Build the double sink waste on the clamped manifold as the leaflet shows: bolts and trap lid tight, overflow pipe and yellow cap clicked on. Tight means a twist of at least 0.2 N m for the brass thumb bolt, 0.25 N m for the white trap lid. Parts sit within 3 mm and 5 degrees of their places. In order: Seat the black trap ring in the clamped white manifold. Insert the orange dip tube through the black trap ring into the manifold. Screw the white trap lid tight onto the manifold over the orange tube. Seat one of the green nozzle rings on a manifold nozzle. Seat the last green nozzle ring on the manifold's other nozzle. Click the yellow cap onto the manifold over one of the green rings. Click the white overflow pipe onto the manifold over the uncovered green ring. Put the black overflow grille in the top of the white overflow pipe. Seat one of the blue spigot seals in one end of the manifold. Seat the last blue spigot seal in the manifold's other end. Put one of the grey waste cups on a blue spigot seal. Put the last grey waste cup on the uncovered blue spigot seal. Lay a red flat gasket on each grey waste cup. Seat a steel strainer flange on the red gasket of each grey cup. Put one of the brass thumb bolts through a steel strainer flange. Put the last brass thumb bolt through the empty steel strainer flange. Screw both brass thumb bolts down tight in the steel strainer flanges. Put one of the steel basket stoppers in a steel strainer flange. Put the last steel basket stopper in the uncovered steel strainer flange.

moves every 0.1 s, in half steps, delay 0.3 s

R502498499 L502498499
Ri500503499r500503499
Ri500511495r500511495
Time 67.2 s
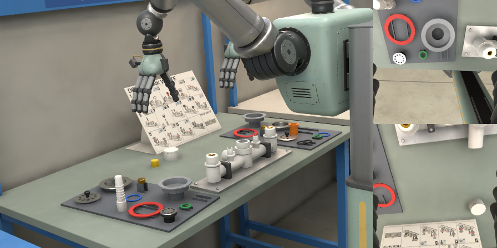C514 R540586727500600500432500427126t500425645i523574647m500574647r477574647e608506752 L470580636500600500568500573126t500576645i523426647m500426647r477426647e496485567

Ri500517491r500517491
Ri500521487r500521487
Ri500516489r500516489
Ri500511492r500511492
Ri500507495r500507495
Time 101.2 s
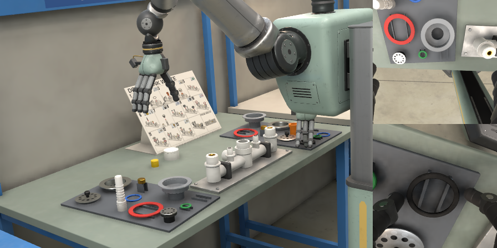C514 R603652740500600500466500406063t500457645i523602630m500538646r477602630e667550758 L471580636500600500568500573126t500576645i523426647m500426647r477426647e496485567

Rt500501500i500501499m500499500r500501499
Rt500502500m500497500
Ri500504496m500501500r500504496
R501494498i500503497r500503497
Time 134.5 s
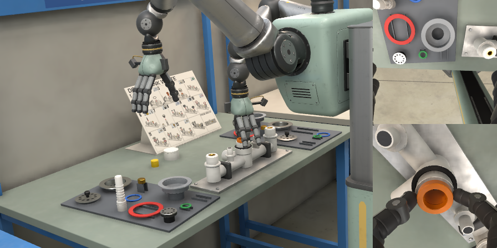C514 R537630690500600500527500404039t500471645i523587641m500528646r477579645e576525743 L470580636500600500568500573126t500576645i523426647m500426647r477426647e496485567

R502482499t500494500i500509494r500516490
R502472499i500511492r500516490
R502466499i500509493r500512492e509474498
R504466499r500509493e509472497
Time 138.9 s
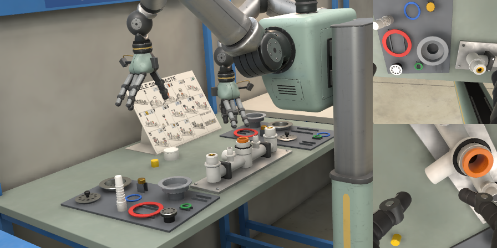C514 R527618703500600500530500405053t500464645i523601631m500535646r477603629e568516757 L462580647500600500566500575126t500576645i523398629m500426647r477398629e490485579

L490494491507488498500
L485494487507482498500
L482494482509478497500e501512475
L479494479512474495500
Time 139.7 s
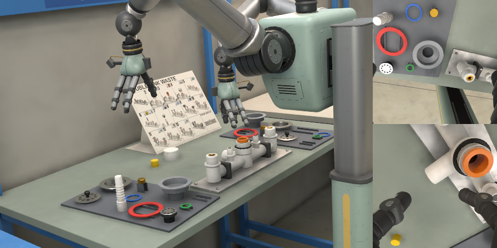C514 R527617703500600500530500405053t500464645i523601631m500535646r477603629e568516757 L455579641503599512545488588126t500576645i523398629m500426647r477398629e490492567

L473510471519462485500
L474516474520462483500
L476524476520460481500
L478532481519460477500e491574460
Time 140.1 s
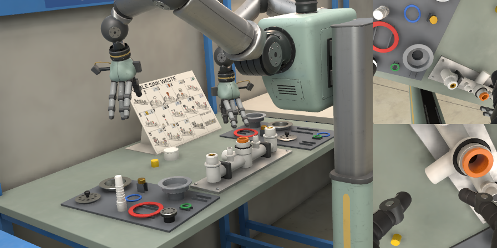C514 R527617703500600500530500405053t500464645i523601631m500535646r477603629e569517757 L449580636508596527518472594126t500576645i523398629m500426647r477398629e490501556

L484540489521462473500e491574468
L487546500522462469500e487582473
L492552512521464465500e480594482
L499558523517468463500e475600495
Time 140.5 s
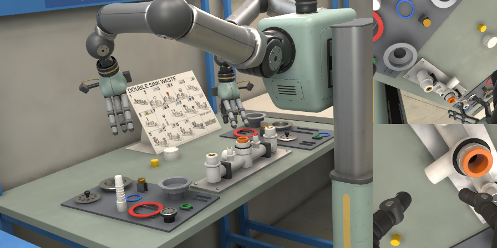C514 R527618703500600500530500405053t500464645i523601631m500535646r477603629e569517757 L443587632514588545483457589126t500576645i523398629m500426647r477398629e489518546

L506564537516472461500e471602506
L511562553514478458500e469598520
L521564571513480456500e464600531
L528562581509484457500e462596545
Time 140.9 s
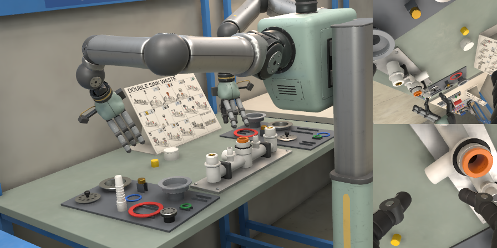C514 R527617703500600500530500405053t500464645i523601631m500535646r477603629e569516757 L442600637524575561450455574126t500576645i523398629m500426647r477398629e484539544

L539556608507490454500e455598568
L547554616502496457500e453586582
L552544613497500462500e457566587
L561536618492504464500e458554598
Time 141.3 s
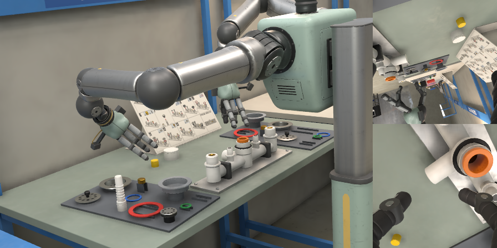C514 R527617703500600500530500405053t500464645i523601631m500535646r477603629e569516757 L448613656539560570429471564126t500576645i523398629m500426647r477398629e476559554

L568528622489508467500e459540609
L570520617485510473500e461524616
L575514614482512478500e465512623
L574510603477512485500e475498618
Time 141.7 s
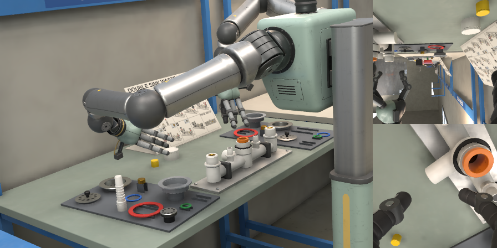C514 R527618703500600500530500405053t500464645i523601631m500535646r477603629e569517757 L460621681557550566426495567126t500576645i523398629m500426647r477398629e466571575

L573508597474514490500e479484625
L568506587471514498500e489470622
L564504580470512504500e493460623
L557502569469510507500e500450619
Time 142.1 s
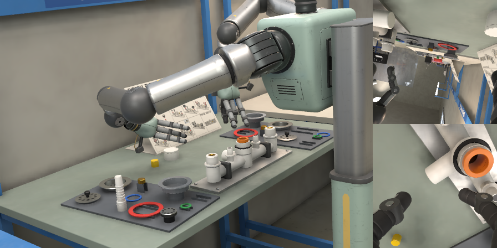C514 R527618703500600500530500405053t500464645i523601631m500535646r477603629e568516757 L476625704570551551434517573126t500576645i523398629m500426647r477398629e460571601

L546500557469508512500e509444609
L537498553470506518500e516438609
L524496545472504523500e523438599
L513494539474502526500e528436594
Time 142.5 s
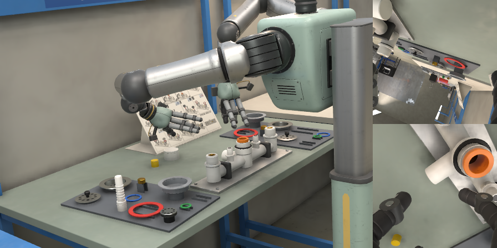C514 R527618703500600500530500405053t500464645i523601631m500535646r477603629e568516756 L488626720571563531439532573126t500576645i523398629m500426647r477398629e460561626

L501494532477500529500e532436581
L488494528480502534500e541438579
L476492524483502537500e540442570
L470486522487500538500e544448561
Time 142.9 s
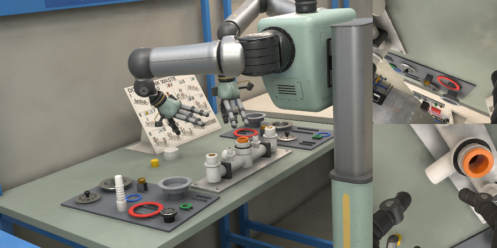C514 R527618703500600500530500405053t500464645i523601631m500535646r477603629e568516756 L490626728558580516434534567126t500576645i523398629m500426647r477398629e466547645

L467480519489498536500e543454552
L466476517490498533500e544458549
L468474518493498531500e543462544
L470472516493498529500e541466537
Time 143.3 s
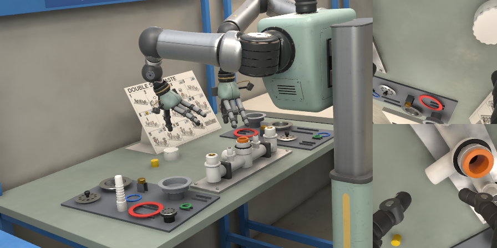C514 R527618703500600500530500405053t500464645i523601631m500535646r477603629e568516757 L483624734534594506426522564126t500576645i523398629m500426647r477398629e474535657

L471472512495498525500
L474472509497498524500
L479476508498498520500
L486480506498498514500
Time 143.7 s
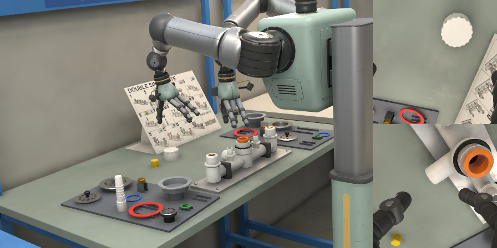C514 R527617703500600500530500405053t500464645i523601631m500535646r477603629e568516757 L475618737513599501422510562126t500576645i523398629m500426647r477398629e483527665

L489484503499498510500
L494490500500500508500
L499496498
hold
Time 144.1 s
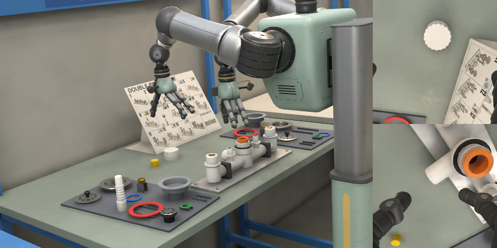C514 R527618703500600500530500405053t500464645i523601631m500535646r477603629e568516757 L470614739502600500421501561126t500576645i523398629m500426647r477398629e486524668

hold
L502498499
Lt500499500m500501500
L503510497t500496500m500504500
L503526497t500493500m500508500
L504548499t500490500m500510500
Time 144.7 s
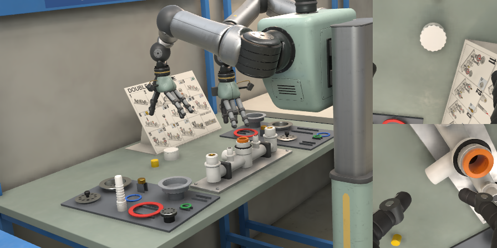C514 R527617703500600500530500405053t500464645i523601631m500535646r477603629e568516757 L470613740500600500421500561126t500576645i523398629m500426647r477398629e487524668

L504562499t500489500m500510500
L507572498t500491500m500510500
L507572498t500493500m500510500
L506562495t500494500m500511500
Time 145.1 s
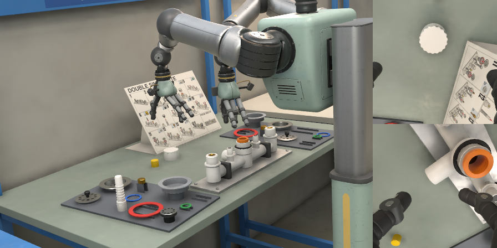C514 R527617703500600500530500405053t500464645i523601631m500535646r477603629e568516757 L470621740500600500421500561113t500567645i523398629m500436647r477398629e486530669

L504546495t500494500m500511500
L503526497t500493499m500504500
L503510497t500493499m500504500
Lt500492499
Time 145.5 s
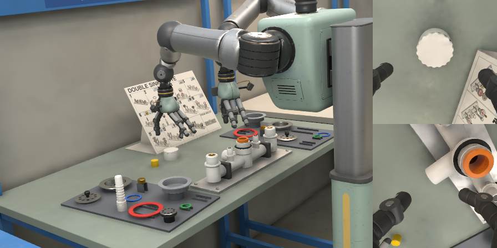C514 R527618704500600500530500405053t500464645i523601631m500535646r477603629e568516757 L471636739500600500421500561092t500558646i523398629m500448647r477398629e485538670

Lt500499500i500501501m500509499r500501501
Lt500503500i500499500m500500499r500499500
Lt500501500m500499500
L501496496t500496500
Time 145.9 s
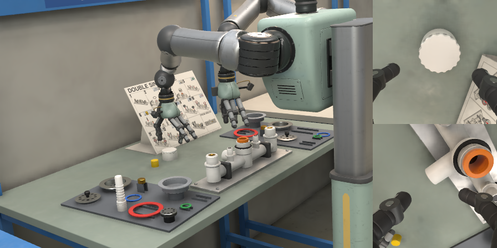C514 R527617703500600500530500405053t500464645i523601631m500535646r477603629e568516757 L471639739500600500421500561079t500551645i523398629m500453647r477398629e485539670

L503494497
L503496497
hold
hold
